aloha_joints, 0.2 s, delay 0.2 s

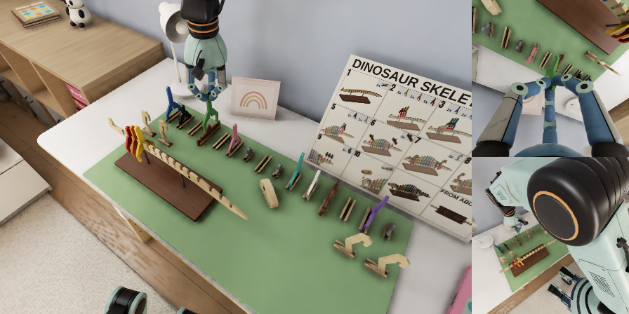R joints 4 29 82 1 57 -77, 546 -42 205, 1 0 -100, 31 95 0, 8, tips 0 -8 147, 12 6 147, -12 6 147. Torso joints 168. Base. Camera 69 -253 600, 60 18 -78, 29 -96 0
[0.077, 0.514, 1.429, 0.020, 1.001, -1.339, 0.05, 0.000, -0.008, 0.147, 0.012, 0.006, 0.147, -0.012, 0.006, 0.147, 0.168, 0.000, 0.000, 0.000]

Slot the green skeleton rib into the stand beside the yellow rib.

[-0.032, 0.299, 1.695, -0.004, 0.955, -1.220, 0.00, 0.000, -0.008, 0.147, 0.008, 0.005, 0.145, -0.008, 0.005, 0.146, 0.168, 0.000, 0.000, 0.000]
